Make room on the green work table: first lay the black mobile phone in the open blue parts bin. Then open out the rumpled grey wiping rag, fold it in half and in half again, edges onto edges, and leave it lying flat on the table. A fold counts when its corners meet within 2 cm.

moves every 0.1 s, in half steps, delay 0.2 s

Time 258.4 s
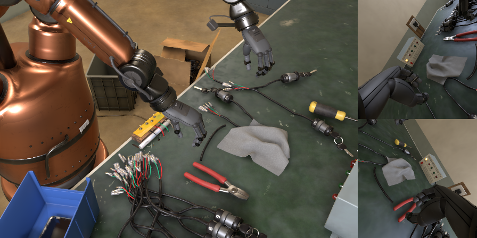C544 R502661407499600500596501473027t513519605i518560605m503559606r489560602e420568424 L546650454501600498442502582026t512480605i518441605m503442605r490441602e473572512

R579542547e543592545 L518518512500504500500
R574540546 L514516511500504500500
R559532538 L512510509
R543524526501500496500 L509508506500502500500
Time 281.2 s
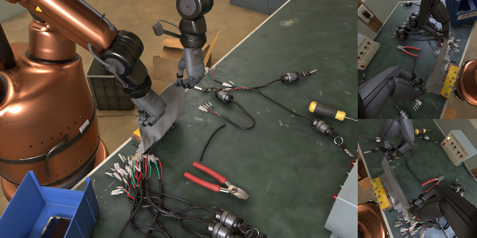C544 R474651413463588529587544477000t512532605i521539605m503540606r490538602e408556413 L496651441462588530457455578000t513467604i521458605m504458606r489462602e459553487

R541534483478500472500 L544532486478498470500
R543534483476500472500 L546534486478498470500
R543536483476500470500 L544536486476500470500
R543538483478500470500 L544538486476500470500
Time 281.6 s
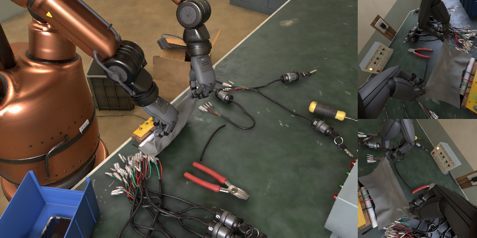C544 R484658409482597514594522472000t512532605i521539605m503540606r490538602e412559419 L506658438482597515450478584000t513467604i521458605m504458606r489462602e463557491

R545540484478500472500 L547542484476500470500
R547544482476500472500 L549544485478500470500
R547548482476500470500 L551546485476498470500
R545550482478500470500 L549548483476498472500
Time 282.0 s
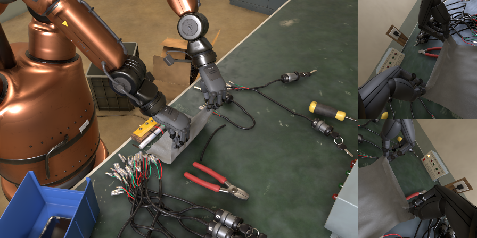C544 R494666405503600498596497471000t512532605i521539605m503540606r490538602e419568426 L516666434503600499448503586000t513467604i521458605m504457606r489462602e472568500

R545548482478498472500 L549546485476500472500
R539542484481500477500 L542538487479500475500
R527534488484500482500 L533530491484498480500
R514520493491500488500 L518518494491498488500
